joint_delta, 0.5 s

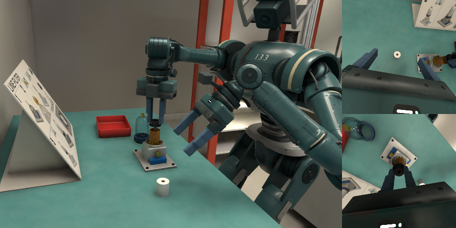R joints 96 -2 -86 63 -86 97 -163, 496 67 137, 0 0 -100, -76 65 0, 26. L joints 37 51 -19 126 -128 89 30, 495 259 151, 67 -15 -73, -22 -98 0, 110. Torso joints 352. Base. Camera 778 801 405, -39 -87 -30, -92 39 6

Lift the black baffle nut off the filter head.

R551568522594503515639474 L501500499501500501501500 B500500500
